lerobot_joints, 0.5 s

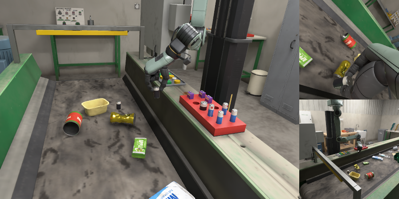R joints -55 -4 108 -36 -104 58, 367 214 243, -15 -23 -96, 95 -30 -8, 9, tips 20 36 148, 21 75 150, 8 54 76, -13 51 67. Torso joints 827. Base. Camera 681 1051 590, -30 -86 -41, -95 30 5
{"j1.pos": -55.0, "j2.pos": -4.1, "j3.pos": 108.2, "j4.pos": -36.3, "j5.pos": -103.6, "j6.pos": 57.8, "grip.pos": 8, "thumb_x.pos": 19.9, "thumb_y.pos": 36.1, "thumb_z.pos": 148.4, "index_x.pos": 21.0, "index_y.pos": 75.0, "index_z.pos": 150.2, "middle_x.pos": 8.2, "middle_y.pos": 53.5, "middle_z.pos": 75.6, "ring_x.pos": -13.5, "ring_y.pos": 51.4, "ring_z.pos": 67.1, "t1.pos": 826.8, "forward.pos": 0.0, "left.pos": 0.0, "turn_left.pos": 0.0}

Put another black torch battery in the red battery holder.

{"j1.pos": -62.8, "j2.pos": -4.5, "j3.pos": 114.8, "j4.pos": -36.0, "j5.pos": -100.3, "j6.pos": 48.0, "grip.pos": 0, "thumb_x.pos": 21.6, "thumb_y.pos": 54.7, "thumb_z.pos": 142.7, "index_x.pos": 24.0, "index_y.pos": 55.8, "index_z.pos": 144.1, "middle_x.pos": 8.2, "middle_y.pos": 53.6, "middle_z.pos": 75.5, "ring_x.pos": -13.5, "ring_y.pos": 51.0, "ring_z.pos": 67.8, "t1.pos": 826.8, "forward.pos": 0.0, "left.pos": -0.1, "turn_left.pos": 0.0}
